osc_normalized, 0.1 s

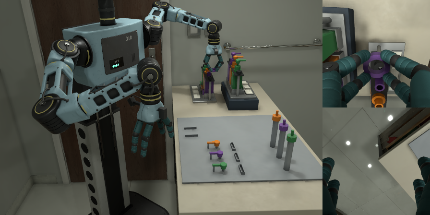R 470 -231 247, 0 0 -100, 0 100 0, 112, tips 19 -66 131, 19 66 131, -19 66 131, -19 -66 131. L 217 565 217, 1 0 -100, -78 -62 0, 13, tips 19 13 130, 19 -16 131, -19 -16 130, -19 18 131. Base. Camera 991 -797 720, -59 69 -43, 77 63 -4

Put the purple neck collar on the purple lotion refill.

[0.000, 0.000, 0.000, 0.000, 0.000, 0.000, -1.00, 0.000, 0.000, 0.000, 0.000, 0.000, 0.000, 0.000, 0.000, 0.000, 0.000, 0.000, 0.000, -0.030, 0.039, -0.007, 0.000, 0.000, 0.000, 0.99, 0.000, 0.000, 0.000, 0.000, 0.000, 0.000, 0.000, 0.000, 0.000, 0.000, 0.000, 0.000, 0.000, 0.000, 0.000]
